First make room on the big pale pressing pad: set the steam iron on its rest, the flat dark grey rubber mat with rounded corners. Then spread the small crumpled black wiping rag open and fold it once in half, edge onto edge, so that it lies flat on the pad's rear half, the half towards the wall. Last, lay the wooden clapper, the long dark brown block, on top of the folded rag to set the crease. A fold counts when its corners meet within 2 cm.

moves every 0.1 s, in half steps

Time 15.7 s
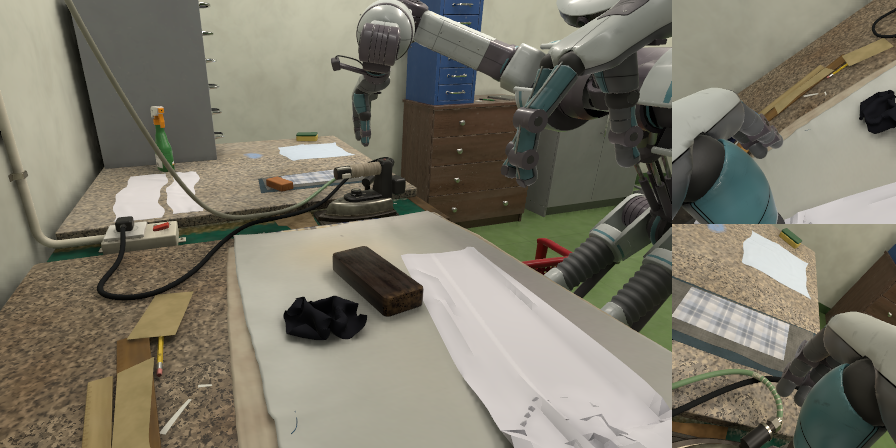C522 R517552540500600500492500600053t522521653i530594654m506595654e554479618 L562528364501600500596499529119t521513652i530370654m506370654e670549350

R484442554e540462539
R487456545e533472531
R489470532e524478520
R493484516
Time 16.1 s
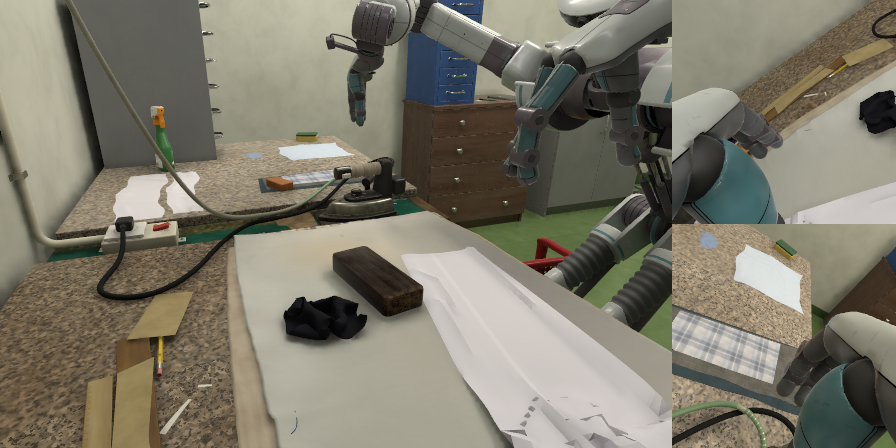C522 R514543549500600500492500600053t522521653i530594654m506594654e561473625 L562528364501600500596499529119t521513652i530370654m506370654e670549350

hold
R500500500500500500500
hold
hold
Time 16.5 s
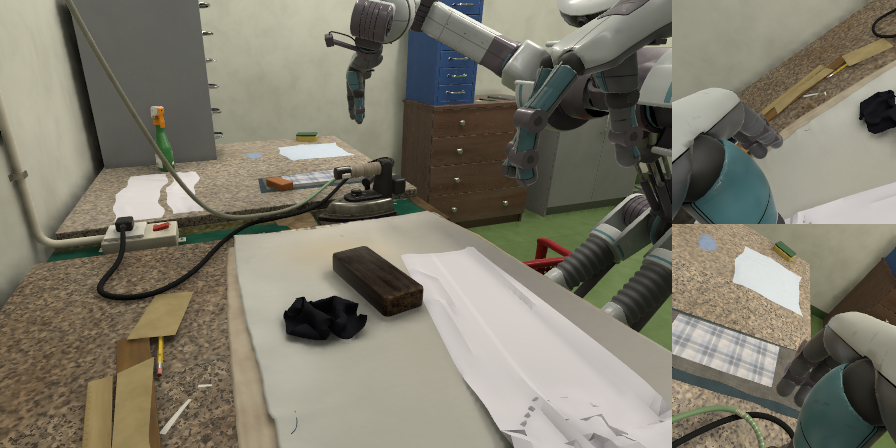C522 R514542550500600500492500600052t522521653i530594654m506594654e561473626 L562528364501600500596499529119t521513652i530370654m506370654e670549350

L498500501
L490504503
L480510505e491498501
R500500500 L468514510503502501500e488494500
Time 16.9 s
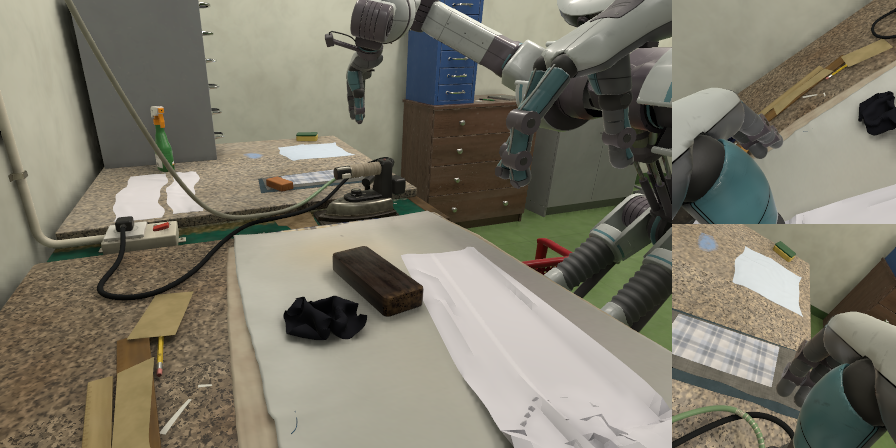C522 R514542550500600500492500600052t522521653i530594654m506594654e561472625 L561529364501600500596499529119t521514652i530370654m506370654e668549350

L459518513e484492500
L450524518504502500500e479494501
L441528522505502501500e473490502
L434534526e473488502
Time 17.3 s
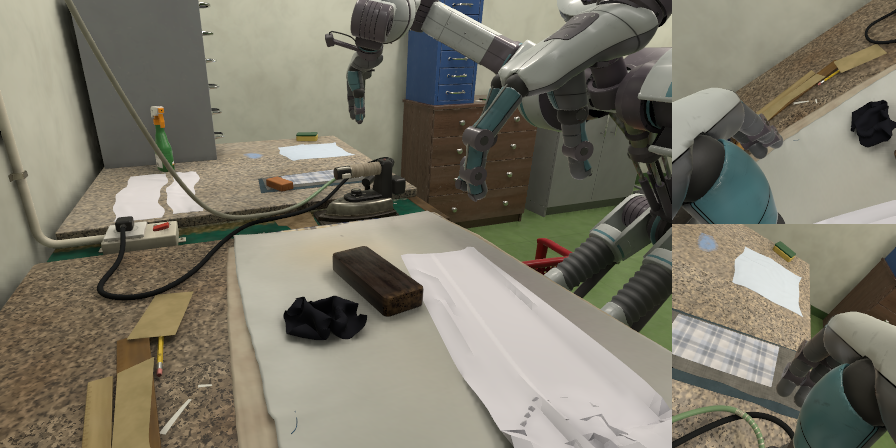C522 R514542550500600500492500600052t522521653i530594654m506594654e561473626 L550534368501600503596498527119t521514652i530370654m506370654e663547351

L429538526504502502500e473486502
L428540527e467484504
L426542528e467482504
L425546531501500502500e465478505
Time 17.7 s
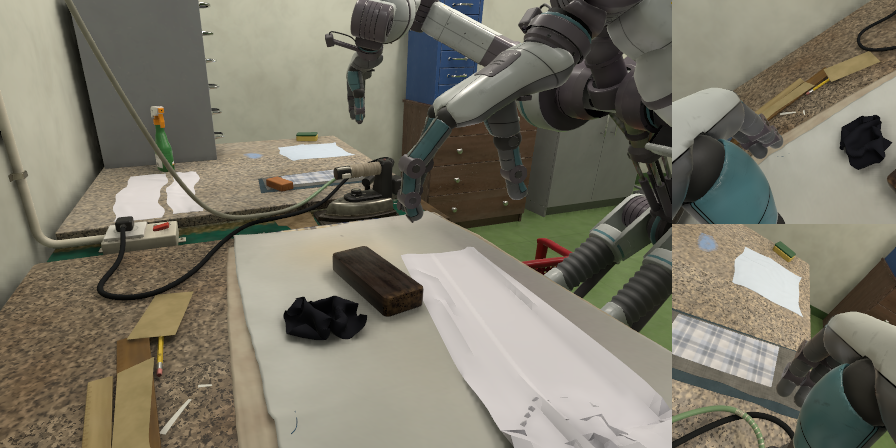C522 R514542550500600500492500600052t522521653i530594654m506594654e561473626 L535542374501600505596497526119t521514652i530370654m506370654e656543352

L426548528e470474504
L429548526e470474504
L435548523e474472504
L441548519e471474506
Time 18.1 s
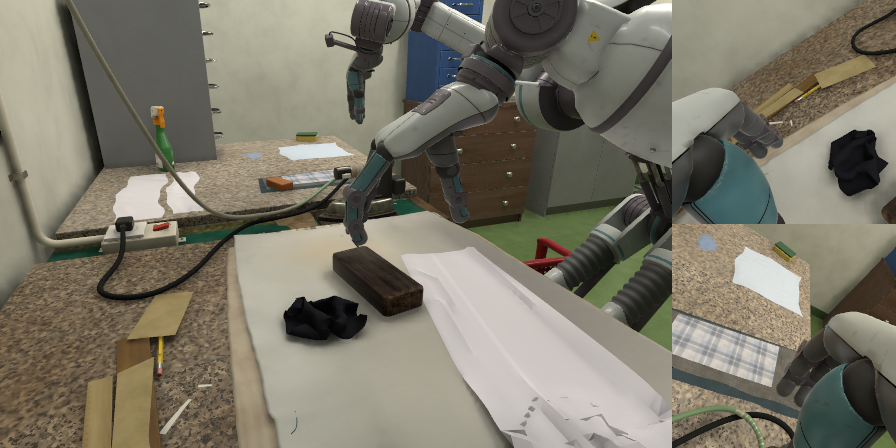C522 R514542550500600500492500600052t522521653i530594654m506594654e561473626 L520553380502600505596497527119t521514652i530370654m506370654e648538353

L446544514499500503500e475470506
L452544510497498502500e475468506
L458540504e480472505
L463536501497498502500e484478505
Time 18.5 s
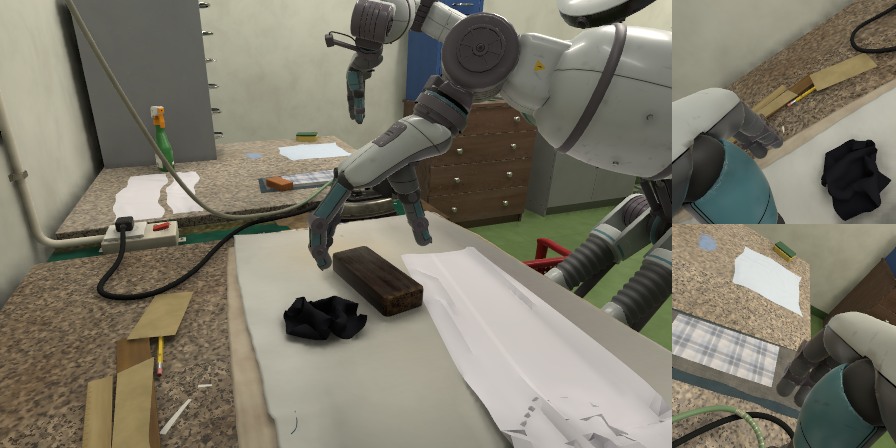C522 R514542550500600500492500600052t522521653i530594654m506594654e561473626 L510562382502600504596497527119t521514652i530370654m506370654e642531355

L469530500495498503500e484476505
L476526498e490478503
L481520495497498502500e490482503
L485514495e492486502
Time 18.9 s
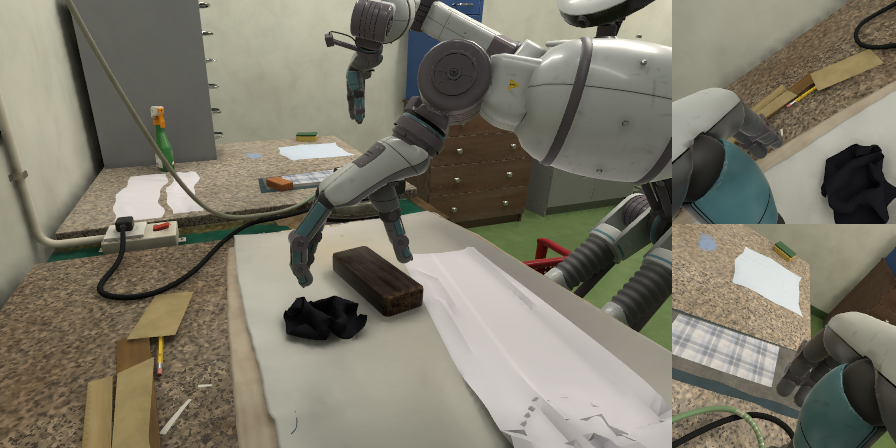C522 R514542550500600500492500600052t522521653i530594654m506594654e561472626 L504567382501600501596499529119t521514652i530370654m506370654e639527356

L491512496e500492500
hold
hold
hold
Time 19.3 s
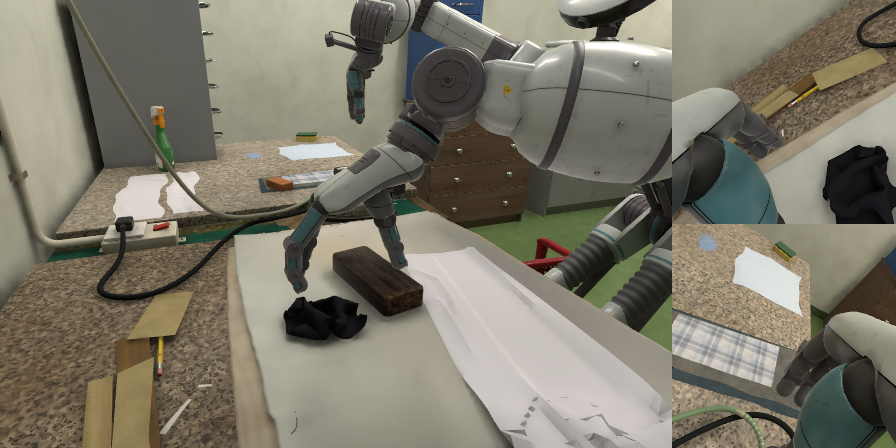C522 R514542550500600500492500600052t522521653i530594654m506594654e561473626 L503569381500600500596500529119t521514652i530370654m506370654e639526356

L496508505498504501500t500498501i500502501m500503500
L489516509498508501500t500494501i500506501m500506500
L484526512498514501500t500491501i500509501m500509500
L482530516498518501500t500490501i500510500m500510500
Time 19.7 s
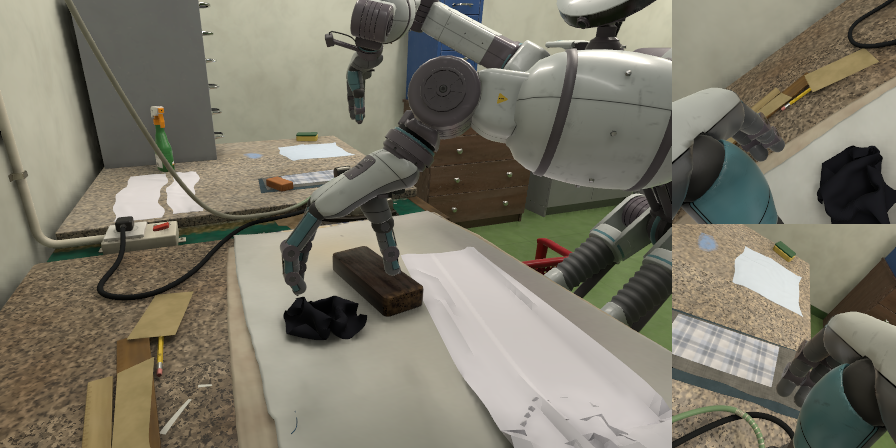C522 R514542550500600500492500600052t522521653i530594654m506594654e561473626 L501572383500600499597501523111t522507653i530377655m506376654e638527356

L477536521498520501500t500490500i500510500m500511500
L476540522498522501500t500490500i500510500m500511500
L473540521498522501500t500489500i500510500m500511500
L475540520498522501500t500497500i500502500m500501500e480514510
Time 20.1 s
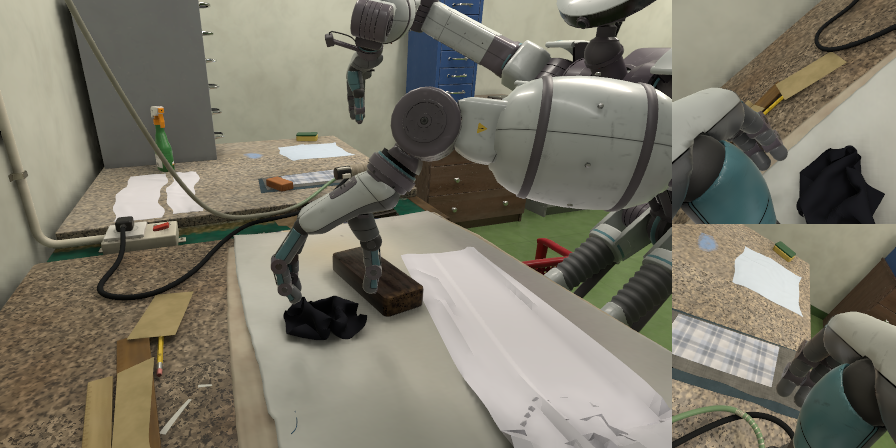C522 R514542550500600500492500600052t522521653i530594654m506594654e561473626 L496580387499600498600501508084t522495653i530390655m506390654e633531358

L480538517498520501500t500489500i500506500m500503500e482510509
L483534515498516501500t500499500i500502500m500502500
L490532511t500499500i500501500m500501500
L494530506500504500500t500491500i500507500m500505500
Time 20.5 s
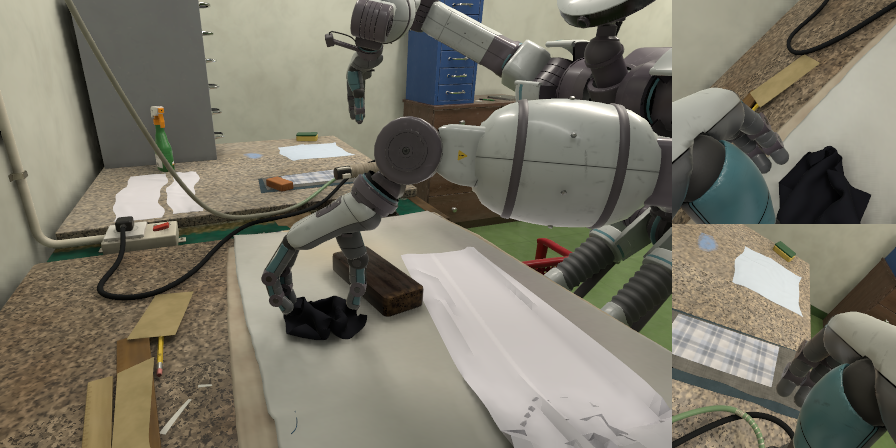C522 R514542550500600500492500600052t522521653i530594654m506594654e561472626 L493587390499600497600501497076t522490653i530394655m506392654e630534360

L498528501t499500500i500501500m500501500
L498526501t500497500i500502500m500502500
L500526500t500505500i500497500
L500522500
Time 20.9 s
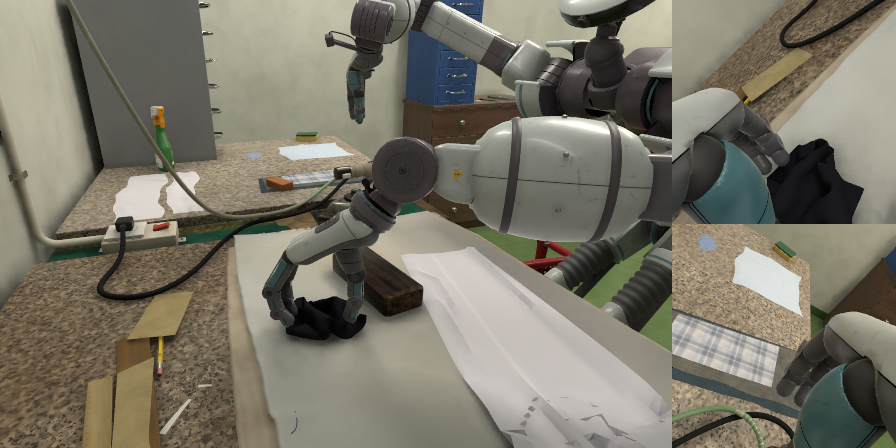C522 R514542550500600500492500600052t522521653i530594654m506594654e561472626 L492592391499600497600501496071t521486654i530397655m506394654e630536360

L500514500
hold
L500500500
hold
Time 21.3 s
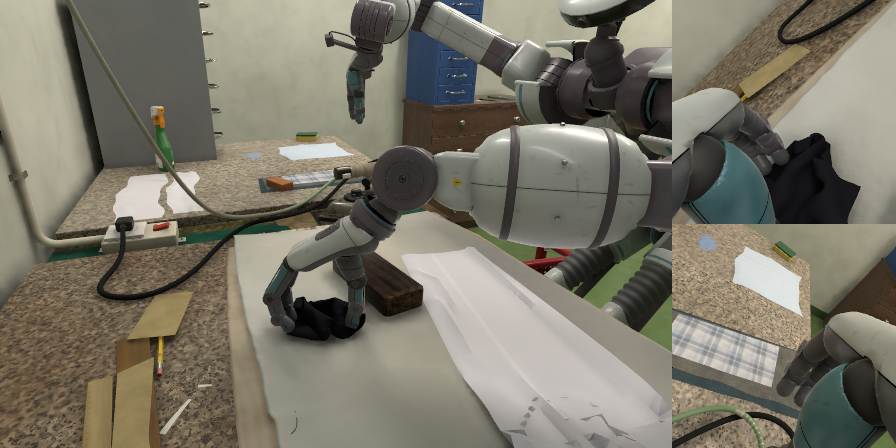C522 R514542550500600500492500600052t522521653i530594654m506594654e561472626 L492595391499600497600501496074t521489654i530395655m506394654e630537360

hold
L500502500
L500504500
L500504500
L500504500
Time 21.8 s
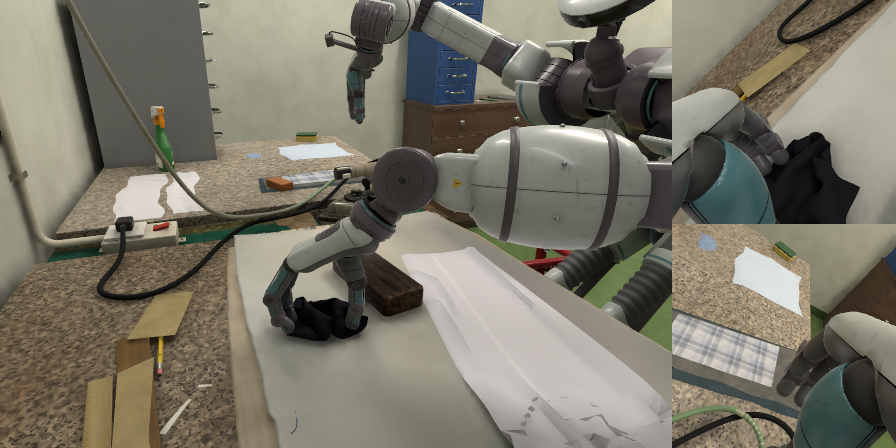C522 R514542550500600500492500600052t522521653i530594654m506594654e561473626 L492595391499600497600501496074t521489654i530395655m506394654e630537360

L500506500
L500506500
L500506500
L500500500
hold
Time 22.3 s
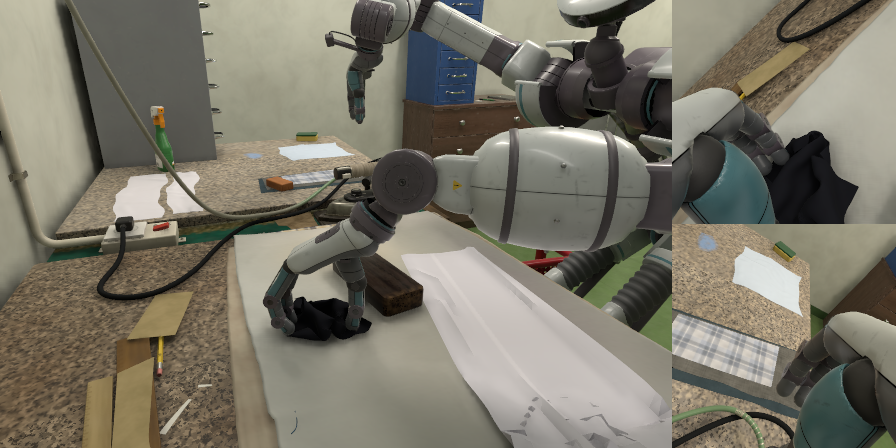C522 R514542550500600500492500600052t522521653i530594654m506594654e561473626 L492596391499600497600501496075t521489654i530395655m506394654e630538360

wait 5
L500502500
hold
hold
hold
hold
Lt500504499i500496500m500497500
Lt500508499i500493500m500493500
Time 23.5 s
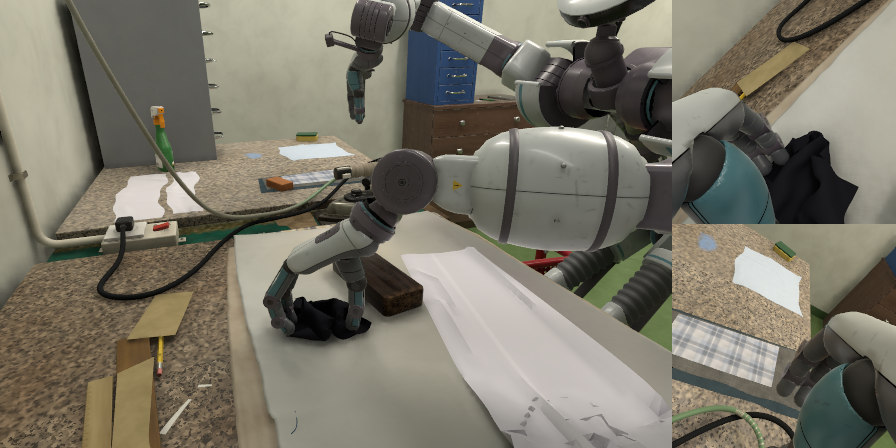C522 R514542550500600500492500600052t522521653i530594654m506594654e561473626 L492596391499600497600501496076t521490653i530394655m506394654e630538360

L497502499t500513499i500490500m500490500
Lt500516499i500490500m500489500
L500500500t501517499i500489500m500489500
Lt501509500i500489500m500489500
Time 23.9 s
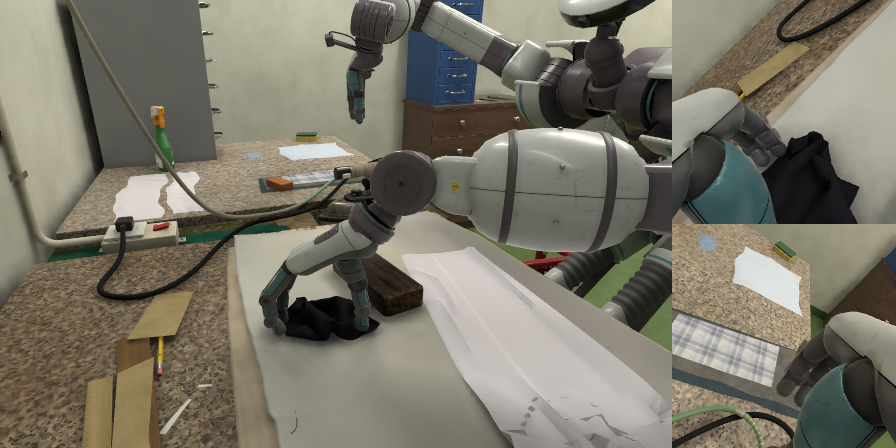C522 R514542550500600500492500600052t522521653i530594654m506594654e561473626 L492596390499600497600501496107t521508652i530381655m506381655e629538360

L500502500t500506500i500490499m500490500
Lm500493500
Li500497499
L500502500
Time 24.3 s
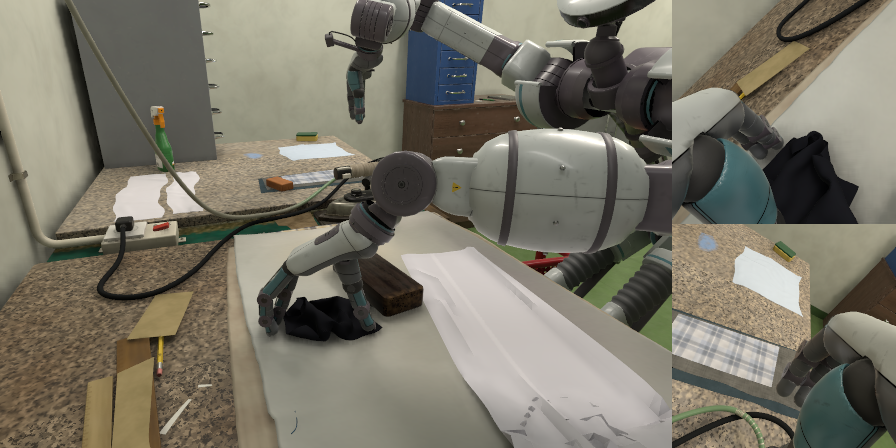C522 R514542550500600500492500600052t522521653i530594654m506594654e561473626 L492596390499600497600501496119t521514652i530372654m506371655e629538360

Lm500499499
hold
L500504500500502500500m500499500
hold
L500502500
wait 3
Lt500499500m500501500
hold
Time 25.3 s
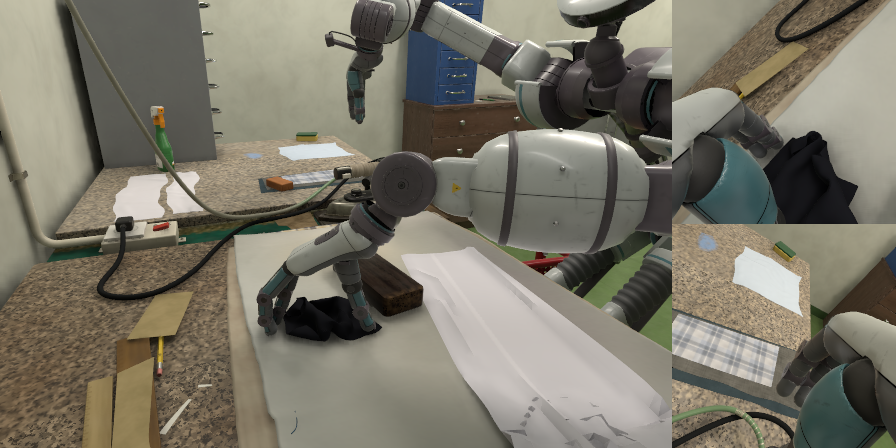C522 R514542550500600500492500600052t522521653i530594654m506594654e561473626 L492597391499600497600501495119t522514651i530372654m506369654e629538361

hold
Lt500500499
Lt500502498
L500500500t499504498
Lt500502500
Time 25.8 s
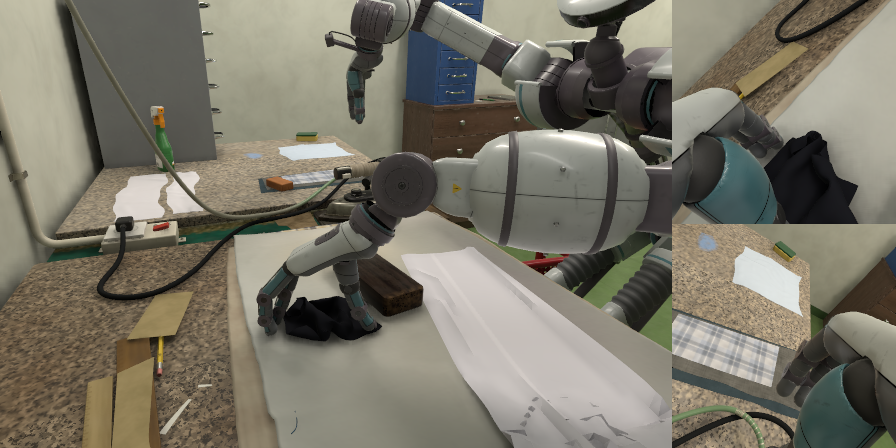C522 R514542550500600500492500600052t522521653i530594654m506594654e561473626 L492597391498600497600501495119t521516650i530372654m506370654e630538360

L500502500t500500502
Lt500498502
Lt500498501
Lt500497501
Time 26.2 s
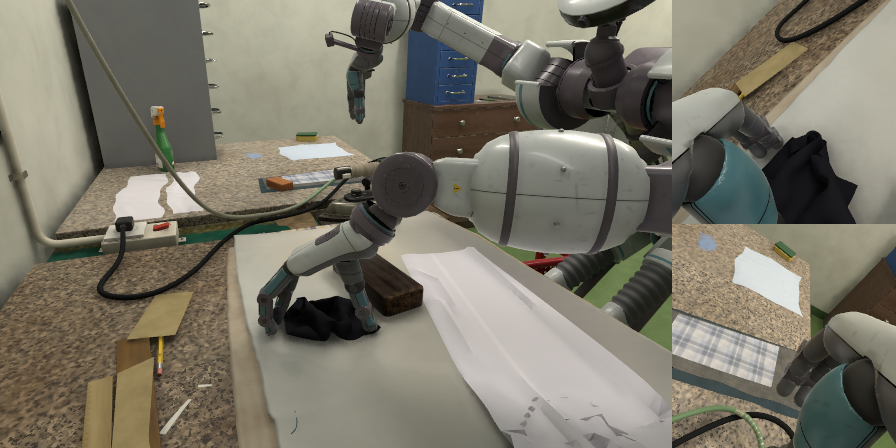C522 R514542550500600500492500600052t522521653i530594654m506594654e561473626 L492597391499600497600501495119t521516651i530372654m506370654e630538360

hold
L497500499m500501501
hold
L497502499t501498501
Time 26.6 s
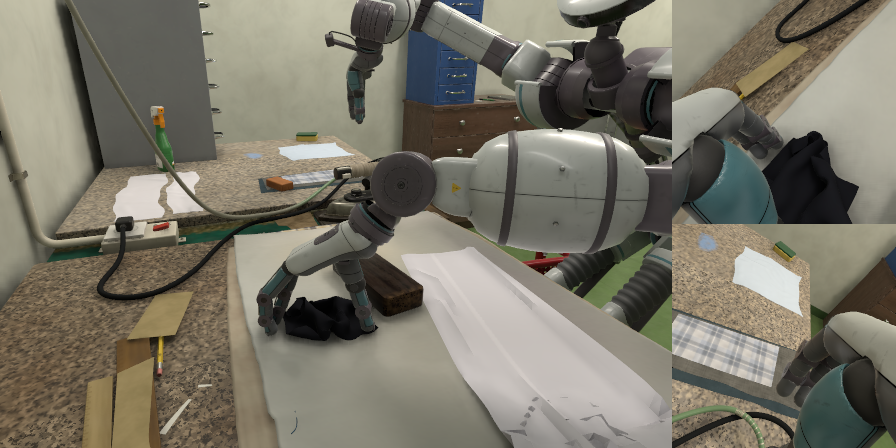C522 R514542550500600500492500600052t522521653i530594654m506594654e561473626 L492596390499600497600501495119t521514652i530372654m506371655e629538361

hold
Lm500499500
hold
L497502499
hold
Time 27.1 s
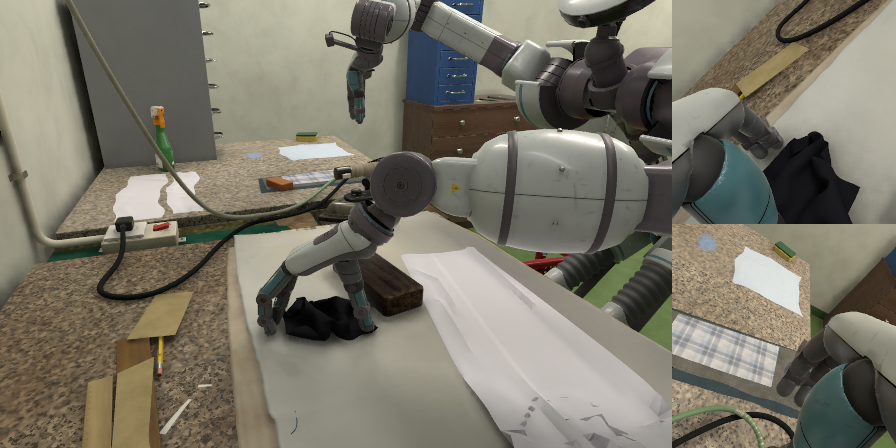C522 R514542550500600500492500600052t522521653i530594654m506594654e561473626 L492596390499600497600501495119t522514652i530372654m506370655e629538361

Lm500498499
L498502501t500499500
hold
L497502502m500501500
hold
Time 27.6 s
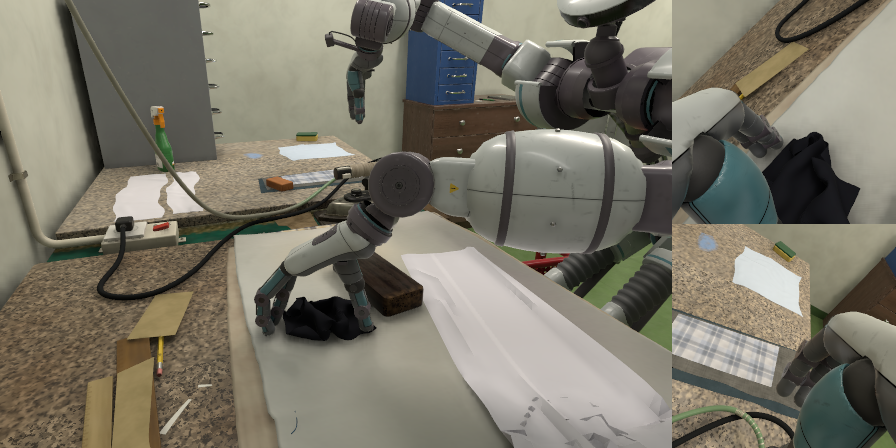C522 R514542550500600500492500600052t522521653i530594654m506594654e561473626 L491597391499600497600501495119t522514652i530372654m506369654e629538361

L497502499
hold
hold
Lt499498500
L497502499
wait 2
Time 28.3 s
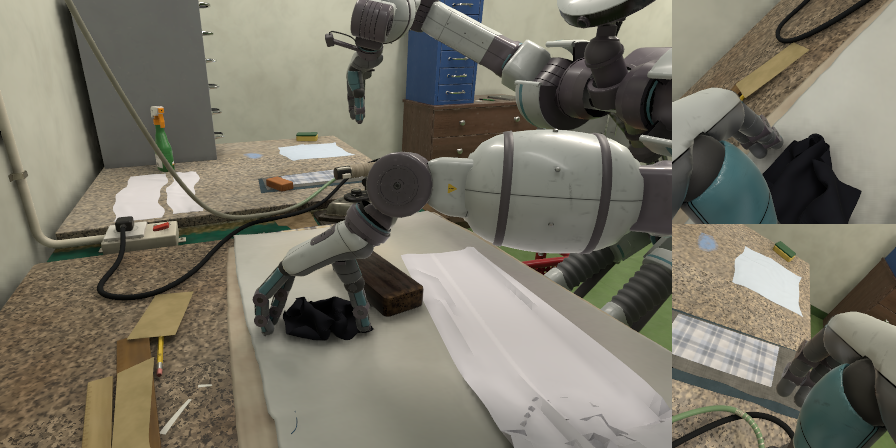C522 R514542550500600500492500600052t522521653i530594654m506594654e561473626 L491597391499600497600501495119t521513651i530372654m506370654e628538361

hold
Lt500498500
Lt501496501
Lt501496501
Lt501496501
L500496500m499499501
L500478500
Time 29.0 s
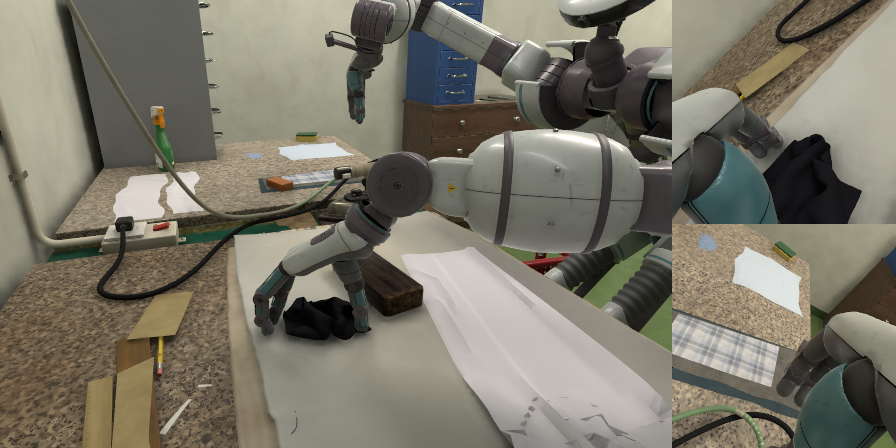C522 R514542550500600500492500600052t522521653i530594654m506594654e561473626 L491596391499600497600501495118t522509652i530372654m506370655e628538361

L502454499500498500500t501500500
L506428494500494500500t500504500m501501499
L515416486501488502500t499505500m501501499e511464491
L527424475503478501500t499504500e522464487
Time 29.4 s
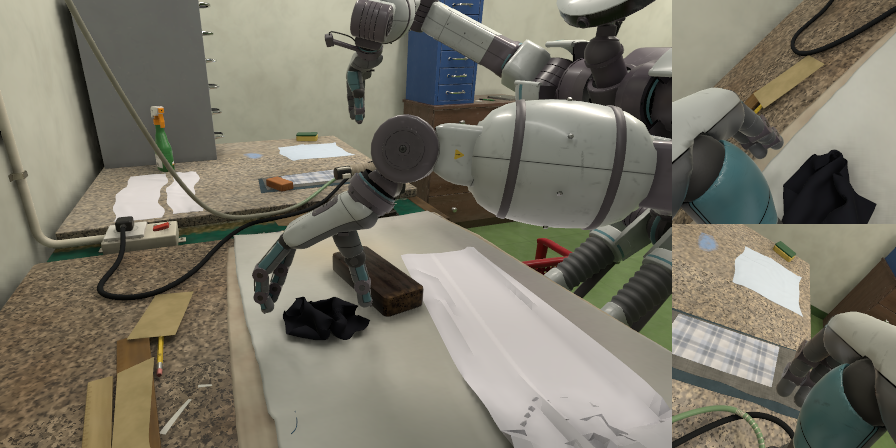C522 R514542550500600500492500600052t522521653i530594654m506594654e561473626 L492583389498600497600502499119t522512652i530372654m506370654e630533360

L536440467503470498500e535468484
L538452463503468498500e531476486
L535456465502468499500
L527466472502476499500
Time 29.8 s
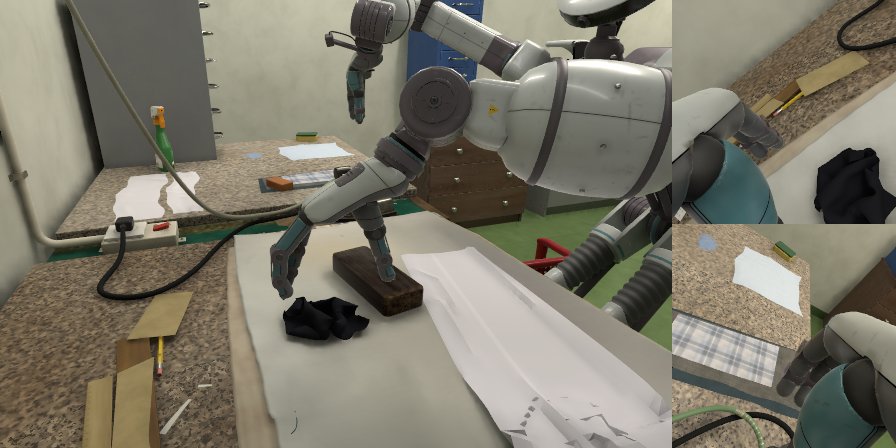C522 R514542550500600500492500600052t522521653i530594654m506594654e561472626 L500572382499600499598501522119t521514652i530372654m506370654e637528357

L519474481502484499500
hold
hold
L498502501499500498500
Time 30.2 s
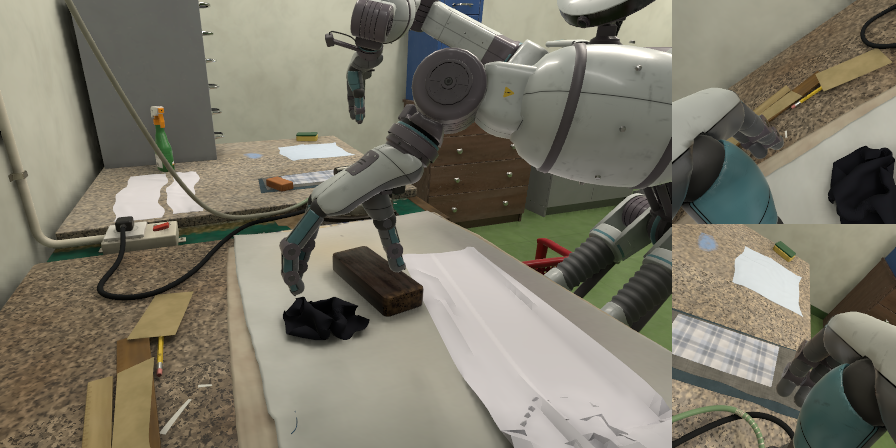C522 R514542550500600500492500600052t522521653i530594654m506594654e561472626 L502569379499600500596501529119t521514652i530372654m506370654e639527356

L500500500
hold
hold
hold
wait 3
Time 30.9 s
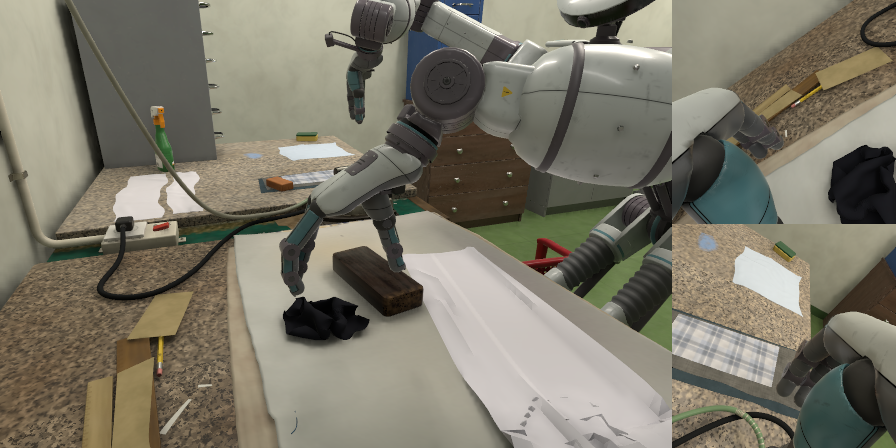C522 R514542550500600500492500600052t522521653i530594654m506594654e561472626 L502569379500600500596500529119t521514652i530372654m506370654e638527356

L494508506500504500500t500495501i500501500m500501500
L489520513500510500500t500491501i500504500m500505500
L484532519498518501500t500489501i500507500m500508500
L480538524498524501500t500489500i500506499m500510500
